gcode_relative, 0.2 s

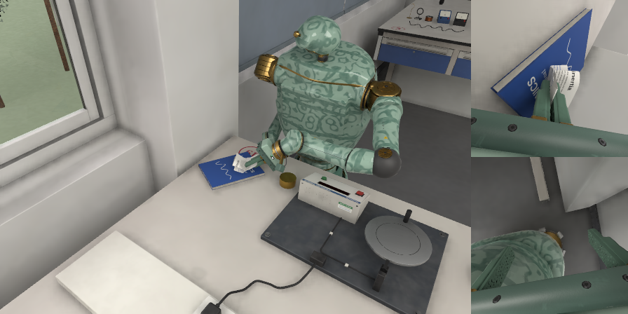R 166 -221 502, 32 0 -95, 0 -100 0, 110. L 480 -90 833, 35 -72 -60, 26 -54 80, 2. Camera 1348 473 1625, -66 -47 -59, -58 81 0

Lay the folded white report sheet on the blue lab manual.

T2 G91 G1 X6.8 Y-13.5 Z0.4 A0.0 B0.0 C0.0 S0.0
